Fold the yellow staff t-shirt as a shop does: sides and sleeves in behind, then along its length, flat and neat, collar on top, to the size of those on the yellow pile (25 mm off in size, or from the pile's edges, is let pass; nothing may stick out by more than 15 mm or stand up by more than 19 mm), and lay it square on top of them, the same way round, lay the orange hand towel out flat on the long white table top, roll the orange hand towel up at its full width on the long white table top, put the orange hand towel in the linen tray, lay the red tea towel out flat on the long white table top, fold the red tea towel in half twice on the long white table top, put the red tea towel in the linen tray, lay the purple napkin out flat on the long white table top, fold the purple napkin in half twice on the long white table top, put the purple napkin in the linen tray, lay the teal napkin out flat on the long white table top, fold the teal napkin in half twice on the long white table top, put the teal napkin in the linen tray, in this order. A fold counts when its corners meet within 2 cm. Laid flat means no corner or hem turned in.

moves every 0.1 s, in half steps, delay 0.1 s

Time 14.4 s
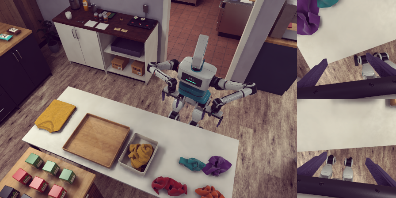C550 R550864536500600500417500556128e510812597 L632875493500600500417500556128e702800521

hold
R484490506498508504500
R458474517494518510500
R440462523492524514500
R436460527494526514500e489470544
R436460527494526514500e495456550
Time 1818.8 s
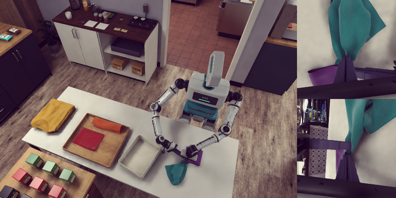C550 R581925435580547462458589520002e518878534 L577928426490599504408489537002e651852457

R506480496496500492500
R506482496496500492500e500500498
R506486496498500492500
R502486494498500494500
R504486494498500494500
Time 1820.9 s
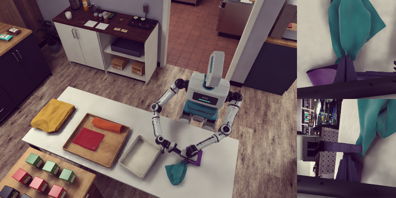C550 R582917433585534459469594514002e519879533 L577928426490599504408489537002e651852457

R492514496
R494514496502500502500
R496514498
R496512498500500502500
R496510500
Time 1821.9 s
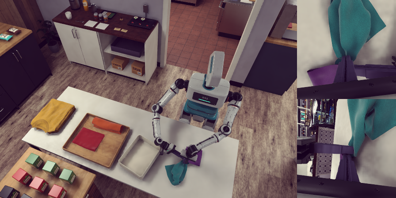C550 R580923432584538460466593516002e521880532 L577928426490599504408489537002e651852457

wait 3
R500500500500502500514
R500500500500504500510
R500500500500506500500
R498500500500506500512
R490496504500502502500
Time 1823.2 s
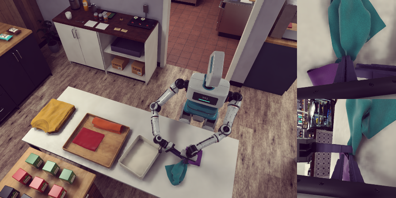C550 R575921434580541457463591519016e516877536 L577928426490599504408489537002e651852457

R484478514508500514500e472462506
R482478514508500512500e474462504
R482478514506498512500
R484480514506498512500
R490488508504500508500
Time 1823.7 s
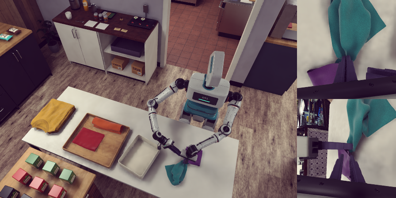C550 R571915438575553461453585524020e509868538 L577928426490599504408489537002e651852457

R498496502502500504505
hold
hold
hold
hold
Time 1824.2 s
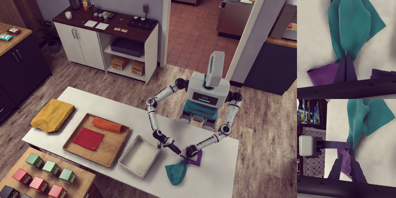C550 R570914439573556461450583526025e509867538 L577928426490599504408489537002e651852457

hold
R514504506500498498492
R526508514498498498486
R532510515498498498500
R530510515500498498484
R530510513500498498500
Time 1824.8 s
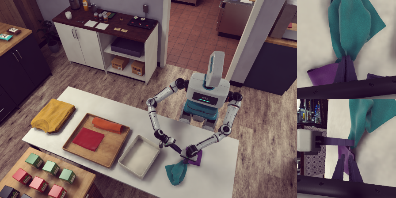C550 R575916441574555462451584525005e509869540 L577928426490599504408489537002e651852457

R530510513498498498495
R532510513498498498500
R530510515500498498500
R526510512500498498500
R524512510
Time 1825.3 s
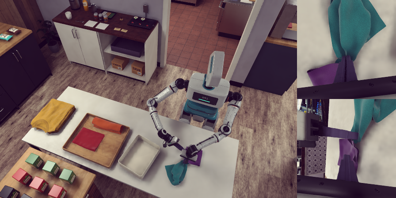C550 R584919445576553463452585523000e510872541 L577928426490599504408489537002e651852457

R522514508
R520514508
R520514510
R520512510
R512512508
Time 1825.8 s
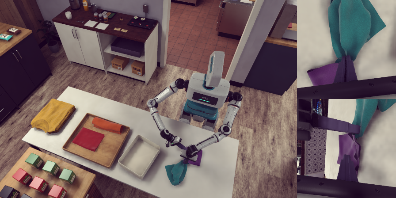C550 R589922447576553463452585523000e511874541 L577928426490599504408489537002e651852457

R504514504e500500498
R500514500
R498510500
R500508506
R500504508
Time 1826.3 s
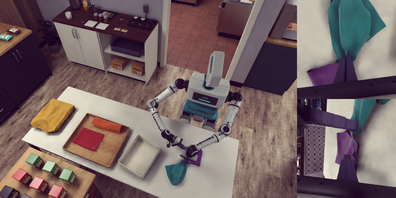C550 R591926448576553463452585523000e511874542 L577928426490599504408489537002e651852457

R500502508
R502500508
R502500508
R500500508
R500500508
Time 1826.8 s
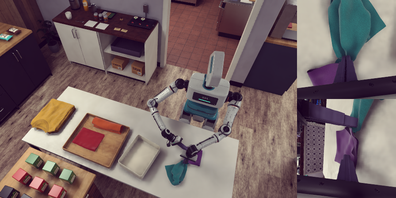C550 R591926450576553463452585523000e511874543 L577928426490599504408489537002e651852457

R500500508
R502500510
R502500508
hold
R500500502
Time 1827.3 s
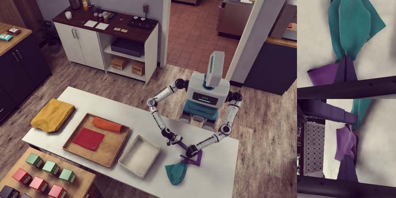C550 R591926453576553463452585523000e510874545 L577928426490599504408489537002e651852457

hold
hold
R500502500
R500504500
R498506502
hold
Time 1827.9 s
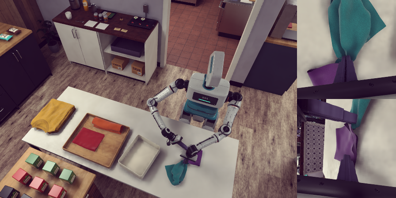C550 R591927453576553463452585523000e510874545 L577928426490599504408489537002e651852457

R498502504
R500502506
R500500508
R500500508
R500500508
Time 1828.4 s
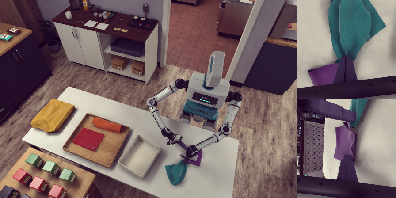C550 R591927455576553463452585523000e509874547 L577928426490599504408489537002e651852457

R502500508
R502500508
R502500508
hold
hold
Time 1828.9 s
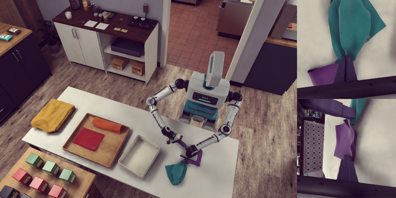C550 R591927457576553463452585523000e509874548 L577928426490599504408489537002e651852457

hold
R500500504
R500500506
R500500508
R500500508
R502500508
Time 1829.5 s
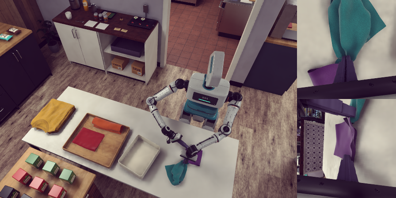C550 R591927458576553463452585523000e508874549 L577928426490599504408489537002e651852457

R502500508
R500500508
R500500506
R500500504
hold
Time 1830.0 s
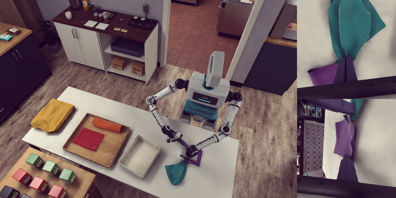C550 R592927460576553463452585523000e508874551 L577928426490599504408489537002e651852457

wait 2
R500492494
R500482488
R498478486
R498482486
R498490476
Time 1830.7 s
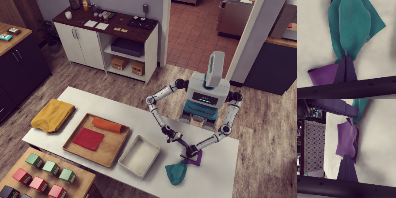C550 R591923458576553463452585523000e507872549 L577928426490599504408489537002e651852457

R497496462
R497500456
R497502454e515500464
R497502456
R497504460
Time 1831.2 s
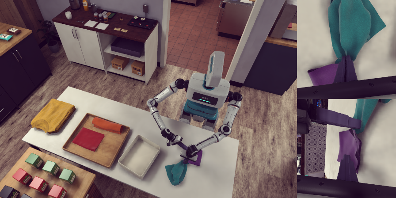C550 R590923447577553463452585523000e512873539 L577928426490599504408490537002e651852457

R498508474
R500512488
R500512494
R500512496
R500514496
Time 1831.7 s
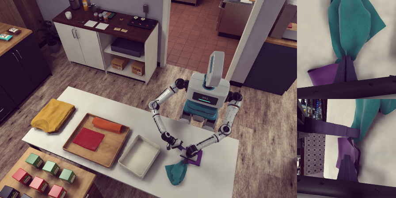C550 R590925442577553463452585523000e514875536 L577928426490599504408489537002e651852457

R500514498
hold
R500502504
R498500506
R498500506
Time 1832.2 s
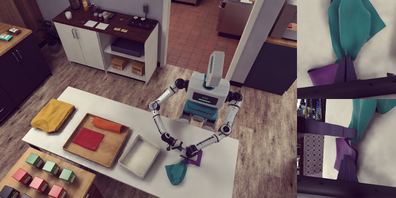C550 R590927442576553463452585523000e515876537 L577928426490599504408489537002e651852457

R498500506
R498500506
R498500506
R498500504
hold
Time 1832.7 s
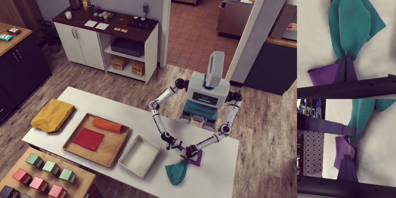C550 R590927444576553463452585523000e514876538 L577928426490599504408489537002e651852457

hold
R500502500
R502502500
R502502500
hold
R500502502
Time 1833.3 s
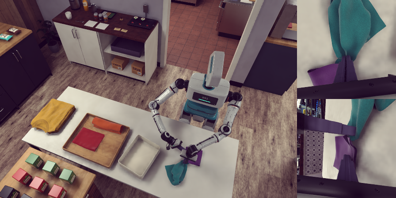C550 R590928444576553463452585523000e514876538 L577928426490599504408489537002e651852457

R500500506
R498500506
R498500506
R498500506
R498500506
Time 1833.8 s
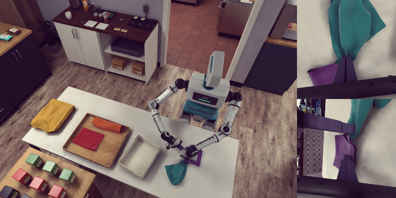C550 R590928445576553463452585523000e513876539 L577928426490599504408489537002e651852457

R498500506
R498500506
hold
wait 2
R500502500
hold
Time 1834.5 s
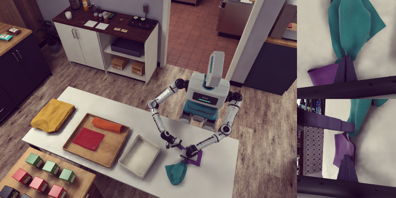C550 R589928446576553463452585523000e513876541 L577928426490599504408489537002e651852457

R500502500
R500502500
R500502502
hold
R500500504
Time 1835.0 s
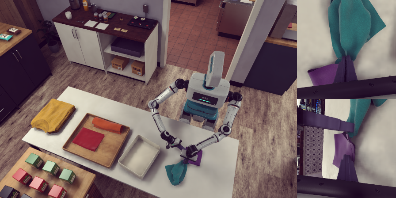C550 R589928447576553463452585523000e513876541 L577928426490599504408489537002e651852457

R500500506
R500502506
R500502504
R500500504
R500500504
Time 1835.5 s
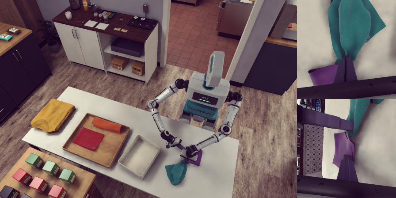C550 R589928448576553463452585523000e512876542 L577928426490599504408489537002e651852457

hold
hold
hold
R498492500
R500484500
R500480500
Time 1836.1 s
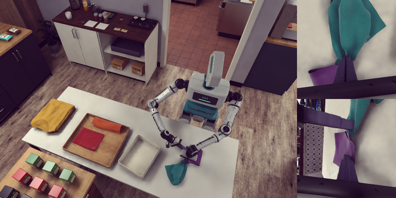C550 R589927448576553463452585523000e512875542 L577928426490599504408489537002e651852457

R498480500500500500514
R484480494500500500507
R470478491500500502509
R464478489502502504500
R462480489
